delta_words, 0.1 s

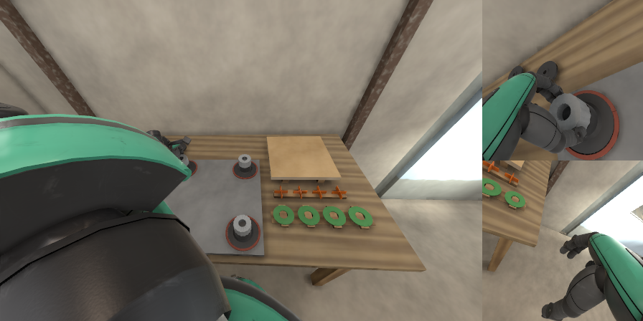R 503 373 -57, 0 100 1, 35 -1 94, 84, tips 15 -3 124, 24 96 125, 6 96 125, -10 40 66, -22 39 59. L -315 525 551, 0 100 1, 16 1 -99, 48, tips 29 -16 124, 21 -81 125, 4 -76 124, -10 -42 56, -22 -42 51. Base. Head 45 42. Camera 590, -3 70 71, 100 4 0

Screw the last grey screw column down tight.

R right 1 away 2 tipaway 0 open 1t500500500i500500500m500501500r500500499l500500500 L right 6 down 8 cw 3 close 15t491468492i501518497m502513497r500500500l500500500 B500500500
